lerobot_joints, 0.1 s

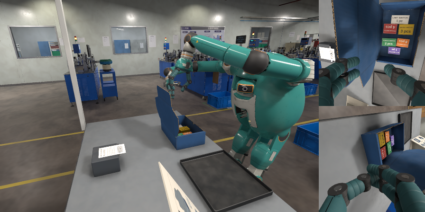R joints 55 81 -42 93 130 -62 -67, 503 -268 967, 16 73 -67, 14 65 75, 0, tips 0 2 141, 12 0 144, -12 0 144. L joints 109 36 -60 75 80 -100 61, 581 37 1109, 29 0 -96, -96 0 -29, 40, tips 0 29 146, 12 -28 146, -12 -28 147. Torso joints 461. Base. Camera 903 810 1304, -26 -91 -33, -96 29 -3
{"right_j1.pos": 54.8, "right_j2.pos": 81.5, "right_j3.pos": -41.6, "right_j4.pos": 93.0, "right_j5.pos": 129.9, "right_j6.pos": -61.9, "right_j7.pos": -66.8, "right_grip.pos": 0, "right_thumb_x.pos": 0.0, "right_thumb_y.pos": 2.3, "right_thumb_z.pos": 141.0, "right_index_x.pos": 11.5, "right_index_y.pos": -0.1, "right_index_z.pos": 144.0, "right_middle_x.pos": -11.5, "right_middle_y.pos": 0.1, "right_middle_z.pos": 144.4, "left_j1.pos": 109.3, "left_j2.pos": 36.5, "left_j3.pos": -59.8, "left_j4.pos": 75.1, "left_j5.pos": 80.2, "left_j6.pos": -99.8, "left_j7.pos": 60.7, "left_grip.pos": 32, "left_thumb_x.pos": 0.0, "left_thumb_y.pos": 29.4, "left_thumb_z.pos": 145.6, "left_index_x.pos": 11.5, "left_index_y.pos": -28.1, "left_index_z.pos": 146.4, "left_middle_x.pos": -11.5, "left_middle_y.pos": -28.0, "left_middle_z.pos": 146.5, "t1.pos": 460.7, "forward.pos": 0.0, "left.pos": 0.0, "turn_left.pos": 0.0}

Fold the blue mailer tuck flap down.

{"right_j1.pos": 54.8, "right_j2.pos": 81.5, "right_j3.pos": -41.6, "right_j4.pos": 93.0, "right_j5.pos": 129.9, "right_j6.pos": -61.9, "right_j7.pos": -66.8, "right_grip.pos": 0, "right_thumb_x.pos": 0.0, "right_thumb_y.pos": 16.4, "right_thumb_z.pos": 132.0, "right_index_x.pos": 11.5, "right_index_y.pos": -13.0, "right_index_z.pos": 136.9, "right_middle_x.pos": -11.5, "right_middle_y.pos": -13.9, "right_middle_z.pos": 136.4, "left_j1.pos": 112.3, "left_j2.pos": 33.3, "left_j3.pos": -59.7, "left_j4.pos": 65.3, "left_j5.pos": 80.5, "left_j6.pos": -100.4, "left_j7.pos": 55.2, "left_grip.pos": 32, "left_thumb_x.pos": 0.0, "left_thumb_y.pos": 29.7, "left_thumb_z.pos": 145.4, "left_index_x.pos": 11.5, "left_index_y.pos": -28.5, "left_index_z.pos": 146.5, "left_middle_x.pos": -11.5, "left_middle_y.pos": -28.2, "left_middle_z.pos": 146.5, "t1.pos": 460.7, "forward.pos": 0.0, "left.pos": 0.1, "turn_left.pos": 0.0}
